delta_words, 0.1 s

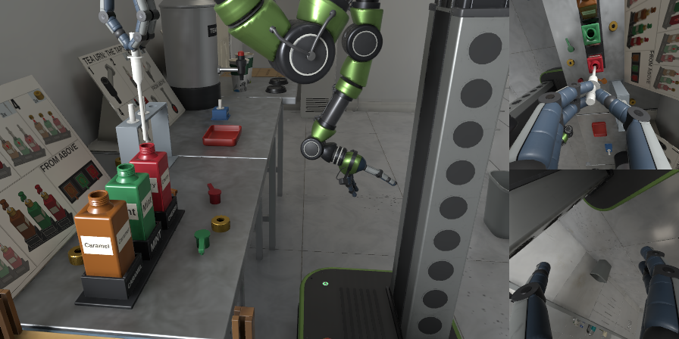R 372 613 1225, 66 75 7, -63 50 60, 126, tips 0 -75 146, 12 74 147, -12 74 147. L -206 85 729, 4 100 -1, -94 4 35, 1, tips 0 9 145, 12 -9 147, -12 -9 147. Base. Camera 1217, -1 41 91, 100 2 0

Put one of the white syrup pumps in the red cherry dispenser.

Ri500500500m500500500 L right 1 down 7 away 2 close 1t500494497i500505498m500505498 B500500500
